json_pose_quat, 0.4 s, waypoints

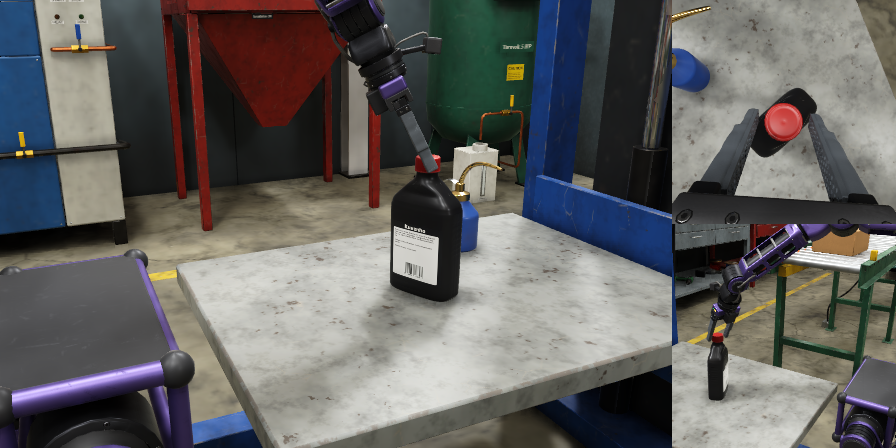R 744 149 223, 41 -19 -89, -42 -91 0, 53. Camera 223 -686 432, 38 87 -31, 92 -40 -1
{"arm": {"position": [0.744, 0.149, 0.223], "rotation": [0.049, 0.950, -0.207, 0.228], "gripper": 0.053}}

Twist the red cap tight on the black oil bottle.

{"arm": {"rotation": [-0.027, 0.966, 0.110, 0.231]}}
